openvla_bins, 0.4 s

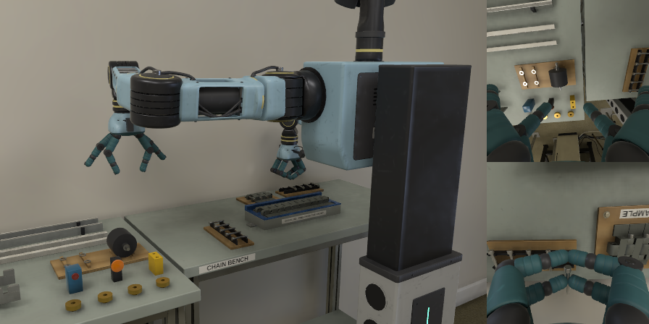R 160 67 1668, 0 98 22, -87 11 -49, 0, tips 19 -6 108, 19 6 108, -19 8 108, -19 -8 108. L -283 10 1161, 0 98 21, 90 -9 42, 112, tips 19 92 115, 19 -91 115, -19 -32 131, -19 31 132. Base. Camera 483, 1 -98 -22

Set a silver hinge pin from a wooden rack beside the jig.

144 132 98 128 126 129 0 128 128 128 128 128 128 128 128 128 128 128 128 128 128 128 128 128 128 255 128 128 128 128 128 128 128 128 128 128 128 128 128 128 128
